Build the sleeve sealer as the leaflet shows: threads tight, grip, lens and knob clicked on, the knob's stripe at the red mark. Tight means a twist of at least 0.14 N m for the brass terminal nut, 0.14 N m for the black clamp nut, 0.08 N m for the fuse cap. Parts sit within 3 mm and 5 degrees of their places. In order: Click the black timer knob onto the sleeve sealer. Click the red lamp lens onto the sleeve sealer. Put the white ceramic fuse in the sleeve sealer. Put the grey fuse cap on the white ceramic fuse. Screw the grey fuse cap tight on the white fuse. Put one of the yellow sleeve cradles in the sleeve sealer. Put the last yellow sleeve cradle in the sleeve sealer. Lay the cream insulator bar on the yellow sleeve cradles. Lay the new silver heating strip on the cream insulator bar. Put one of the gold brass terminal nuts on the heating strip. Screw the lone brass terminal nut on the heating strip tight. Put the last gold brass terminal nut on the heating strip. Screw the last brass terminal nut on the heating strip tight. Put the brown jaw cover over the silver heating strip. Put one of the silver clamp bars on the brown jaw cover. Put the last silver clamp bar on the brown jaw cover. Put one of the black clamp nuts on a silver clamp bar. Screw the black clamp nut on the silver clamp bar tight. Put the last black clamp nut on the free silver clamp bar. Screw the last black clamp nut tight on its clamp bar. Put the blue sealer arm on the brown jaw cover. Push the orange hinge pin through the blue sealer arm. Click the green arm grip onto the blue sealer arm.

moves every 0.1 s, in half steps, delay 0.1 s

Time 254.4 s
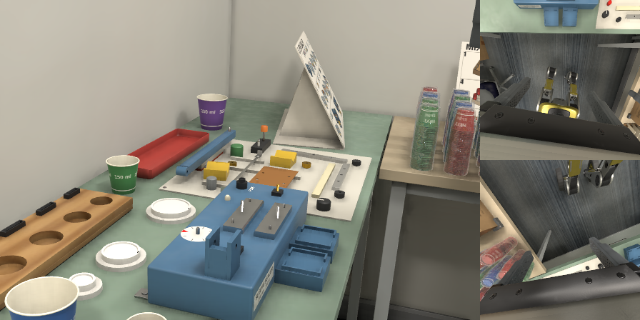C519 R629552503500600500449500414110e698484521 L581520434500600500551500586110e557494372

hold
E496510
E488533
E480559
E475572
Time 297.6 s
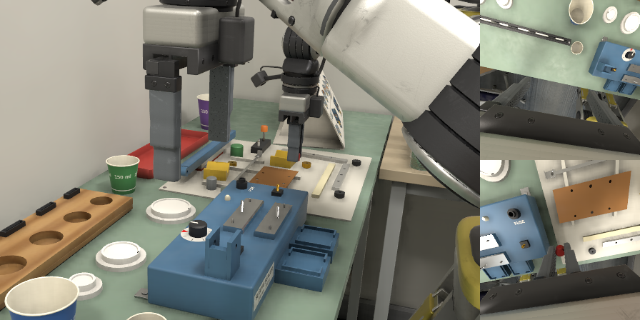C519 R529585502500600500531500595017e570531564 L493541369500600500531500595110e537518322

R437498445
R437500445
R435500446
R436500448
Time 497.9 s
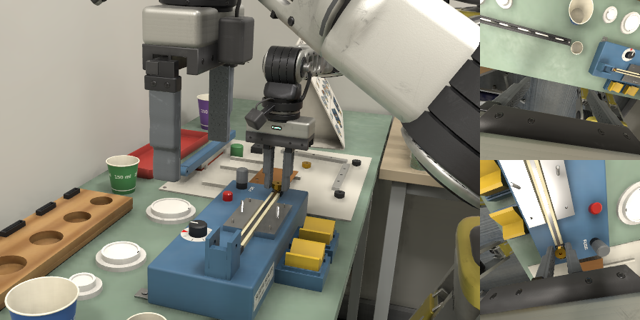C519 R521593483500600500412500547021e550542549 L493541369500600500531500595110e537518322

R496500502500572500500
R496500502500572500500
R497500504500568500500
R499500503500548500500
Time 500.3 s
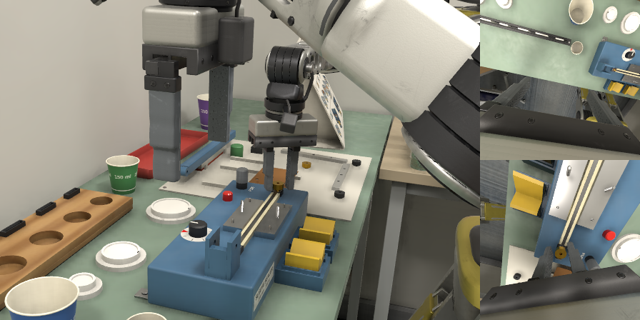C519 R522593483500600500408500460029e550539550 L493541369500600500531500595110e537518322

hold
hold
R500500500501500502490
hold
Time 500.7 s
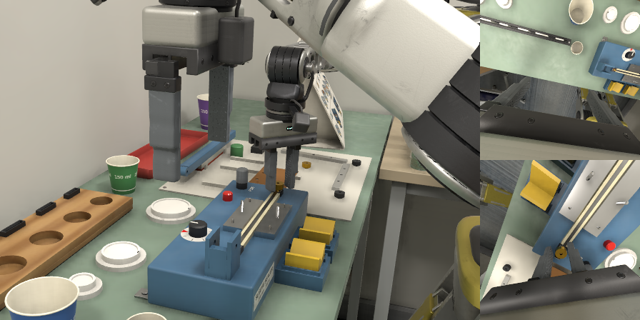C519 R522593483500600500411500454023e550539550 L493541369500600500531500595110e537518322

hold
R500500500
hold
R500500500499500498497
R500500500499512498500
R497500499500538500500
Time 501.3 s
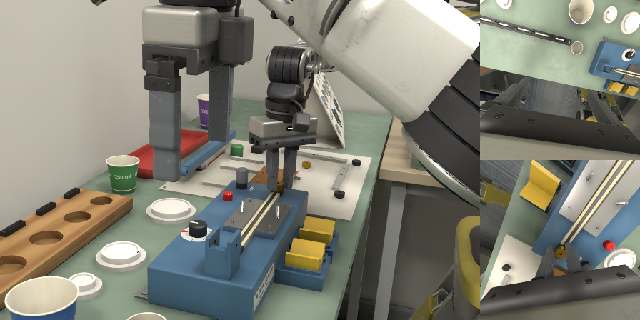C519 R522593483500600500411500455021e550539550 L493541369500600500531500595110e537518322

R497500499502560499500
R497500499500570500500
R496500500500572500500
R496500500500572500500
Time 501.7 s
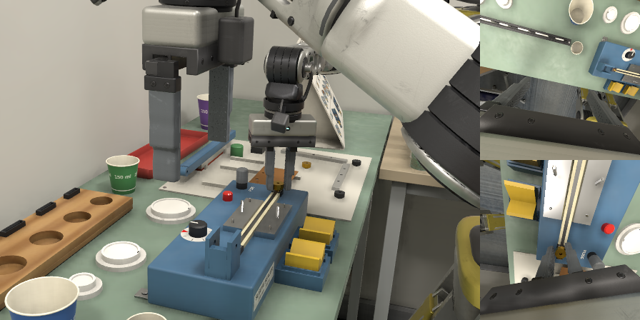C519 R522593483500600500400500497021e550540549 L493541369500600500531500595110e537518322

R496500500500572500500e499500498
R496500502500570500500
R496500502500570500500
R496500502500572500500
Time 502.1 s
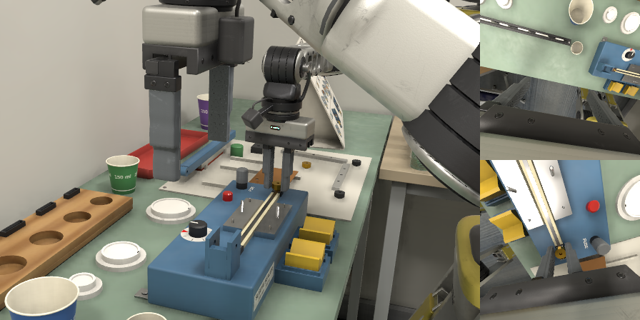C519 R521593483501600500412501547021e550541549 L493541369500600500531500595110e537518322

R496500502500572500500
R497500504500570500500
R497500504500560500500
R499500503500534500500
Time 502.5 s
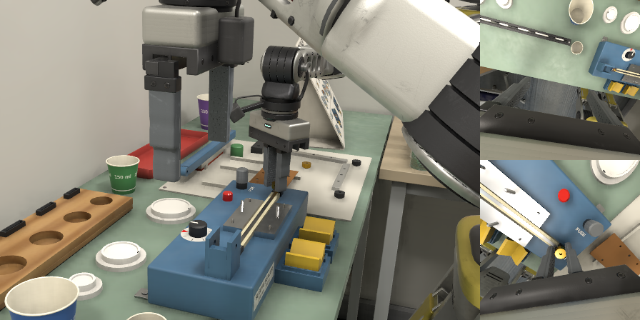C519 R520593484500600499447501585021e551543549 L493541369500600500531500595110e537518322

hold
hold
R500500500500498500508
hold
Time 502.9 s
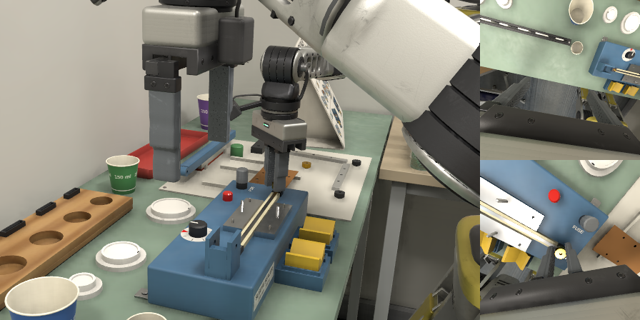C519 R520593484500600499455501589022e551544549 L493541369500600500531500595110e537518322

R500500500500500500500
hold
R500500500500498500500
R502500499500464500500
R503500496500422500500
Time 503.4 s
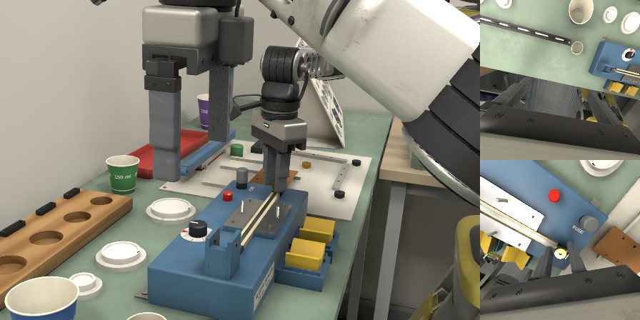C519 R520593484500600499452501588029e551544549 L493541369500600500531500595110e537518322

R504500495500400500500
R504500495500394500500
R505498497500392500500
R505500497500392500500
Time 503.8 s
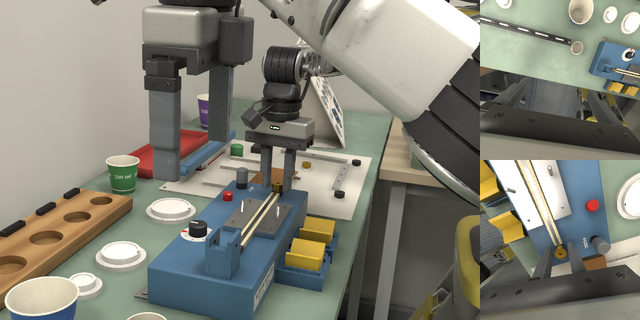C519 R521593483500600500406500533029e550542549 L493541369500600500531500595110e537518322

R504500500500394500500
R505500502500396500500
R504500503500428500500
R503500501500470500500
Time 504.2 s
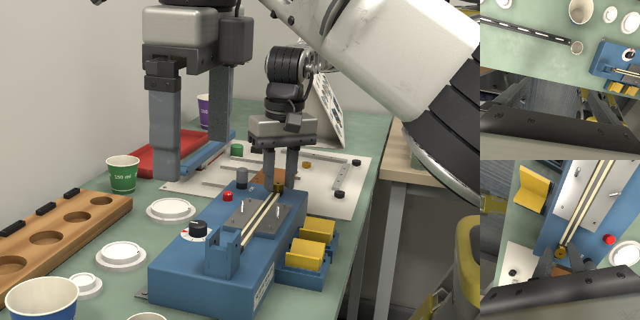C519 R522593483500600500408500460029e550539549 L493541369500600500531500595110e537518322

hold
hold
R498500501500500500490
hold
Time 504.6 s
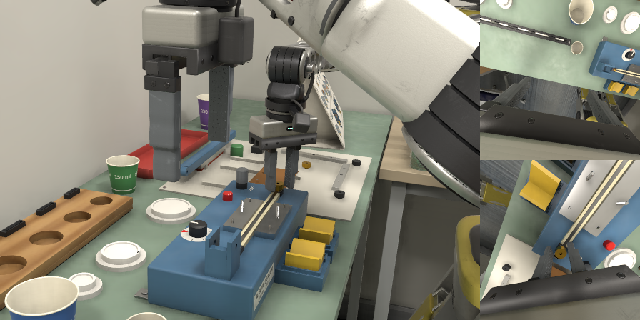C519 R522593483500600500411500454029e550539550 L493541369500600500531500595110e537518322

R500500500
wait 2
R500500500500502500497
hold
R499500498500524500500
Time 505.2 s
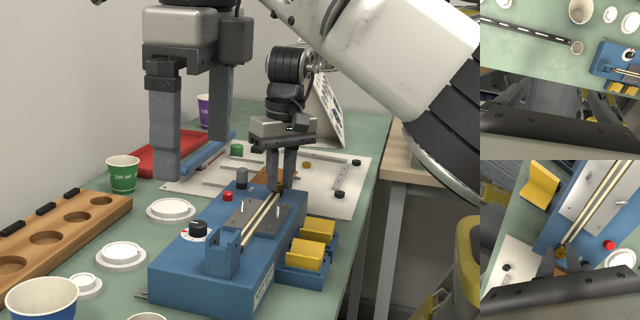C519 R522593483500600500411500455021e550539550 L493541369500600500531500595110e537518322

R499500498500552500500
R497500499500568500500
R497500499500570500500
R497500499500570500500e499500498
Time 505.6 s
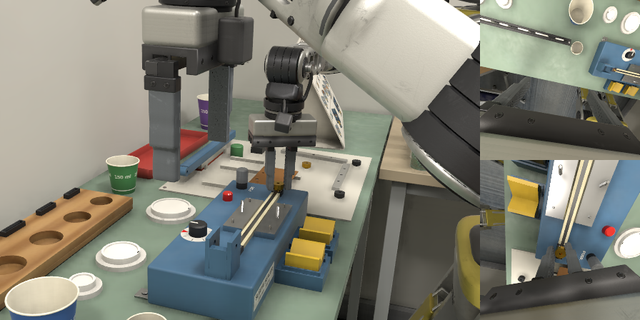C519 R522593483500600500400500491021e550540549 L493541369500600500531500595110e537518322

R497500499500570500500
R496500500500572500500
R496500502500572500500
R496500502500570500500
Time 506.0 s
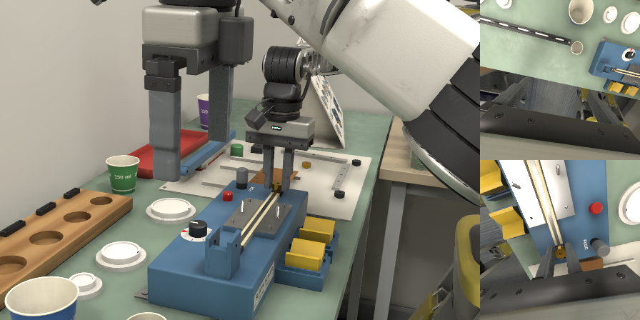C519 R521593483501600500409501542021e550541549 L493541369500600500531500595110e537518322

R496500502500570500500
R496500502500572500500
R497500504500570500500
R499500503500548500500
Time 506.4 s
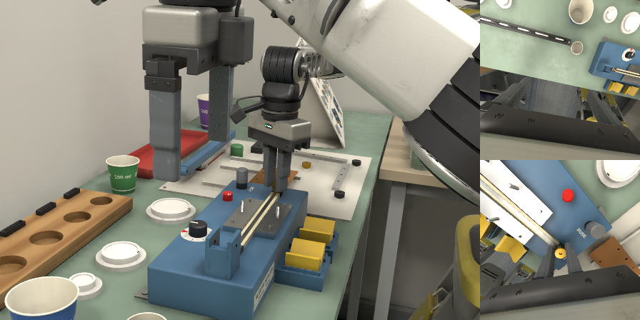C519 R520593484501600500442501581021e551543549 L493541369500600500531500595110e537518322

R498500501500520500500
hold
R500500500
R500500500500500500508
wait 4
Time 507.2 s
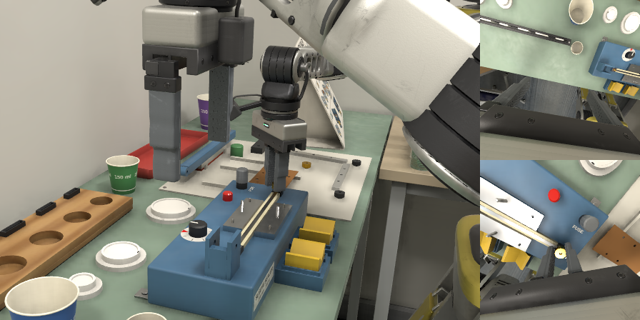C519 R520593484501600500455501589021e551544549 L493541369500600500531500595110e537518322

hold
hold
hold
R500500500500496500500
R502500499500464500500
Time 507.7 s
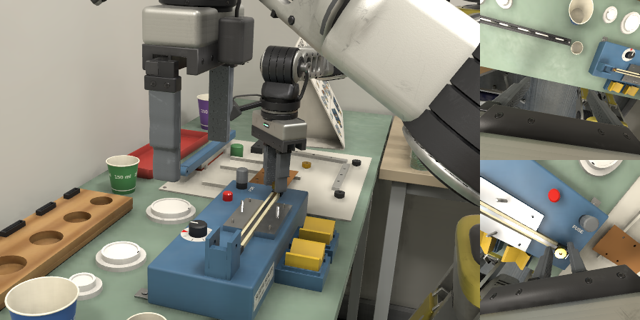C519 R520593484501600500455501589029e551544549 L493541369500600500531500595110e537518322

R503500496500424500500
R504500495500400500500
R505500497500394500500
R505500497500392500500
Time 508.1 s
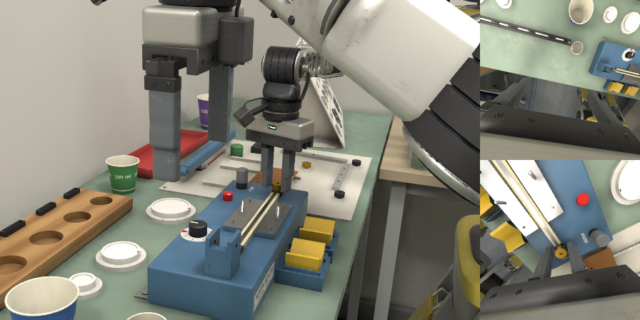C519 R521593483501600500410500543029e550542549 L493541369500600500531500595110e537518322

R506500499500392500500
R506500499500392500500
R505498502500396500500
R503500501500430500500
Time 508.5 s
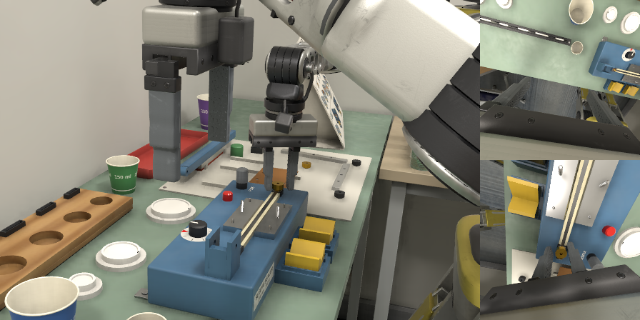C519 R522593483500600501406500466029e550539549 L493541369500600500531500595110e537518322

R500500500499470498500
R500500500
hold
R500500500500502500490
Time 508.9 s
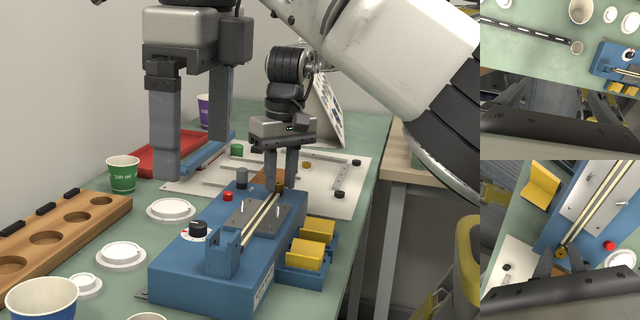C519 R522593483501600500411501454029e550539549 L493541369500600500531500595110e537518322

hold
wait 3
R500500500500500500497
R500500500500502500500
R498500501500522500500
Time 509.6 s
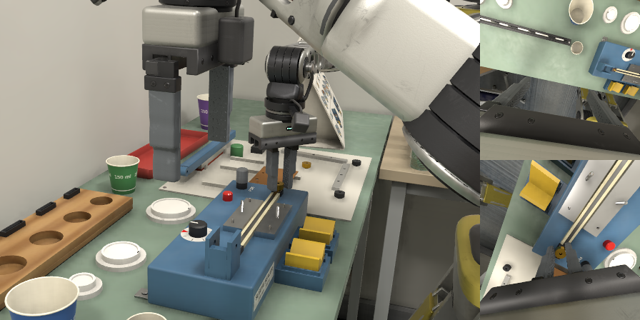C519 R522593483501600500411501455021e550539549 L493541369500600500531500595110e537518322

R497500499500550500500
R497502499500568500500
R496502500500572500500
R496502500500572500500e499502498
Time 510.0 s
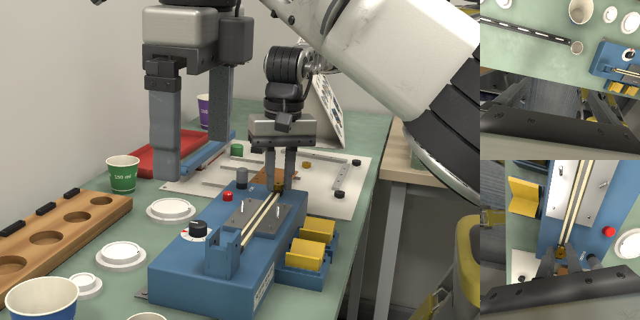C519 R522593483501600500400501490021e550540549 L493541369500600500531500595110e537518322

R496502500500570500500
R496502502500570500500
R496502502500572500500
R496502502500572500500
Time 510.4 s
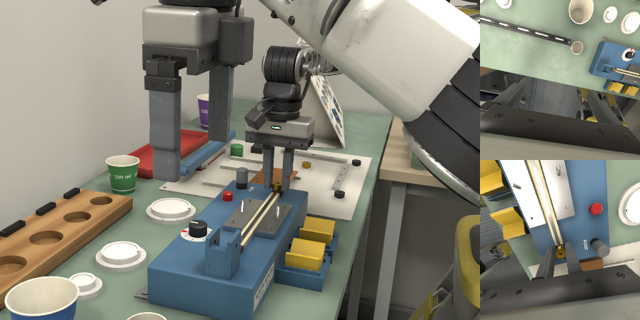C519 R521593483501600499412501547021e550542549 L493541369500600500531500595110e537518322

R496502502500570500500
R497502504500570500500
R497502504500570500500
R499502503502548499500
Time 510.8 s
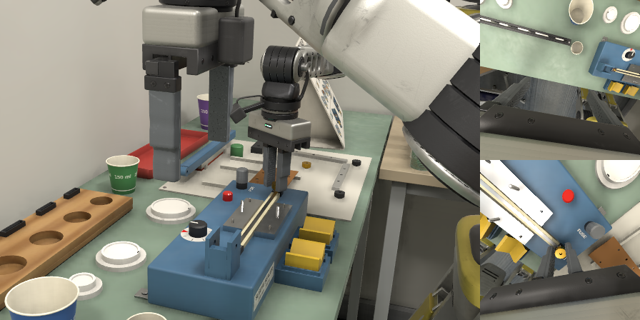C519 R520593484500600499442501581021e551543549 L493541369500600500531500595110e537518322

R500502500502520499500
R500502500
hold
R500502500500498500508
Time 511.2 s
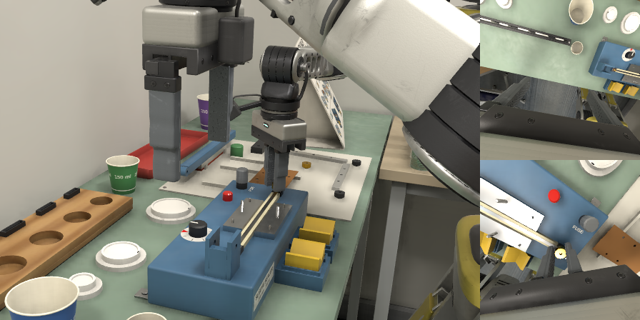C519 R520593484501600500455500589021e551544549 L493541369500600500531500595110e537518322

hold
hold
hold
R500500500498498501500
R502500499498464501500
